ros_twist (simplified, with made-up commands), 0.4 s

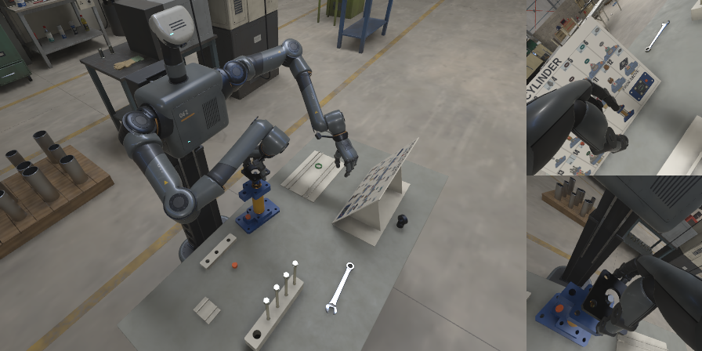R 326 49 1057, 0 -1 -100, -99 17 0, 79, tips 16 0 124, 28 96 126, 6 95 125, -14 42 57. L 543 374 934, 1 1 -100, -94 34 0, 29, tips 17 -15 123, 26 -78 125, 6 -44 75, -13 -40 67. Base. Camera 896 -539 1839, -48 53 -70, 78 63 -6

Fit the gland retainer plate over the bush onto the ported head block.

right_twist: {linear: {x: -0.005, y: 0.005, z: -0.013}, angular: {x: 0.01, y: -0.02, z: -0.02}}
right_gripper: {position: 0.064}
right_thumb: {thumb_x: 0.000, thumb_y: 0.000, thumb_z: 0.000}
right_index: {index_x: 0.000, index_y: 0.000, index_z: 0.000}
right_middle: {middle_x: 0.000, middle_y: 0.000, middle_z: 0.000}
right_ring: {ring_x: 0.000, ring_y: 0.000, ring_z: 0.000}
left_twist: {linear: {x: 0.000, y: 0.000, z: 0.000}, angular: {x: 0.00, y: 0.00, z: 0.00}}
left_gripper: {position: 0.029}
left_thumb: {thumb_x: 0.000, thumb_y: 0.000, thumb_z: 0.000}
left_index: {index_x: 0.000, index_y: 0.000, index_z: 0.000}
left_middle: {middle_x: 0.000, middle_y: 0.000, middle_z: 0.000}
left_ring: {ring_x: 0.000, ring_y: 0.000, ring_z: 0.000}
cmd_vel: {linear: {x: 0.000, y: 0.000}, angular: {z: 0.000}}
